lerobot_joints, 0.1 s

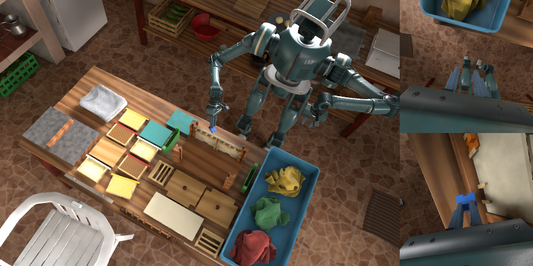R joints 18 43 -20 108 -131 74 -61, 502 -256 88, 47 26 -84, 88 -8 47, 15. L joints 119 56 -106 128 -73 86 70, 341 200 271, 0 -1 -100, 0 -100 1, 30. Torso joints 430. Base. Camera 1331 18 1548, -45 -19 -88, -49 87 6
{"right_j1.pos": 17.9, "right_j2.pos": 42.8, "right_j3.pos": -19.8, "right_j4.pos": 108.3, "right_j5.pos": -131.4, "right_j6.pos": 73.9, "right_j7.pos": -61.1, "right_grip.pos": 13, "left_j1.pos": 118.9, "left_j2.pos": 56.1, "left_j3.pos": -106.3, "left_j4.pos": 128.5, "left_j5.pos": -72.5, "left_j6.pos": 86.2, "left_j7.pos": 69.6, "left_grip.pos": 27, "t1.pos": 429.9, "forward.pos": 0.0, "left.pos": 0.0, "turn_left.pos": 0.0}

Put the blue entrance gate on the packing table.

{"right_j1.pos": 15.8, "right_j2.pos": 41.5, "right_j3.pos": -17.2, "right_j4.pos": 107.7, "right_j5.pos": -130.3, "right_j6.pos": 73.2, "right_j7.pos": -55.3, "right_grip.pos": 0, "left_j1.pos": 118.9, "left_j2.pos": 56.1, "left_j3.pos": -106.3, "left_j4.pos": 128.5, "left_j5.pos": -72.5, "left_j6.pos": 86.2, "left_j7.pos": 69.6, "left_grip.pos": 27, "t1.pos": 429.9, "forward.pos": 0.0, "left.pos": 0.0, "turn_left.pos": 0.0}
